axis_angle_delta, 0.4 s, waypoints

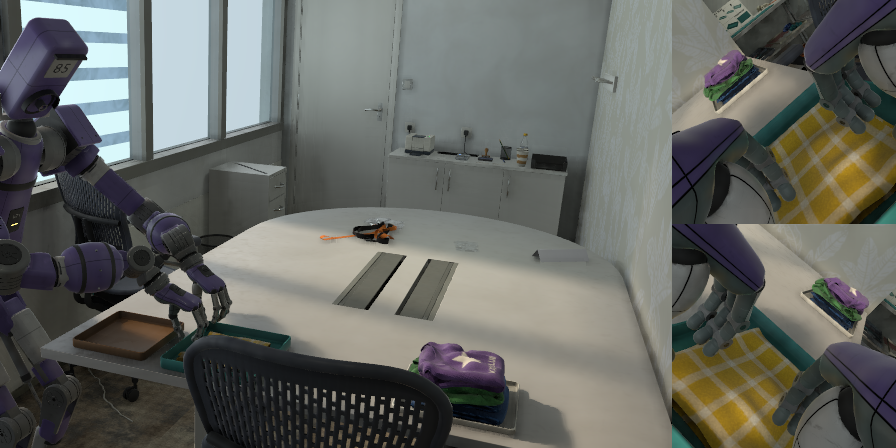R 588 -47 67, 10 2 -99, 97 22 10, 23, tips 15 28 124, 21 66 126, 4 66 125, -13 67 122. L 588 65 69, 10 -2 -99, -97 23 -10, 23, tips 15 -28 125, 21 -66 125, 4 -66 125, -13 -66 122. Base. Camera 1339 -1447 782, -26 93 -26, 96 28 6

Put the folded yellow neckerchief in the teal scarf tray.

right position: 1.0 -1.1 1.4; rotation: -0.13 0.29 0.95 6.3; gripper: 6.1; thumb: 0.0 -2.0 0.0; index: 0.0 1.9 0.0; middle: 0.0 1.9 0.0; ring: 0.0 1.8 0.0
left position: 0.9 0.8 1.7; rotation: 0.10 0.25 -0.96 7.7; gripper: 6.1; thumb: 0.0 2.0 0.0; index: 0.0 -1.9 0.0; middle: 0.0 -2.0 0.0; ring: 0.0 -2.0 0.0
base: 0.0 0.0 0.0
